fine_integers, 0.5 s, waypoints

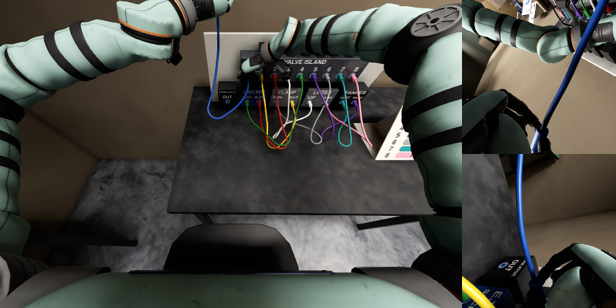R 674 -61 172, 48 3 -88, -6 100 0, 3, tips 17 27 90, 16 48 91, 6 38 52. L 596 30 427, 99 -6 10, 7 99 -11, 3, tips 14 -27 90, 15 -48 91, 6 -38 52. Base. Head 0 52. Camera 122 0 522, 53 0 -85, 0 -100 0
67441,-6125,17195,-834,26441,234,328,1651,2728,8994,1610,4786,9097,556,3845,5208,59607,3015,42665,-367,14708,-1415,324,1440,-2694,9016,1534,-4791,9141,552,-3765,5221,0,0,0,10,9078

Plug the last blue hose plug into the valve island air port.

68300,-6151,17275,-846,26245,210,0,1642,4319,8202,1856,3433,8251,559,3799,5244,59714,3058,42620,-370,14719,-1417,0,1533,-3382,8733,1657,-4153,8824,551,-3769,5302,-10,2,1,19,9078
